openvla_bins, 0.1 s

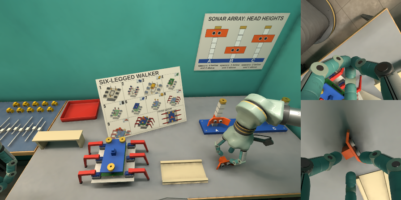R 307 214 584, 0 79 62, -73 42 -53, 34, tips 0 -25 147, 21 12 147, -22 12 147. L -358 198 359, 0 79 62, -99 -7 9, 0, tips 0 7 147, 7 -3 147, -6 -4 148. Base. Head -13 38. Camera 603, 0 -79 -62

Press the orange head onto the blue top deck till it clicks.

128 135 133 128 128 128 61 128 128 128 128 128 128 128 128 128 128 128 128 128 128 128 0 128 128 128 128 128 128 128 128 128 128 128 128 128 128
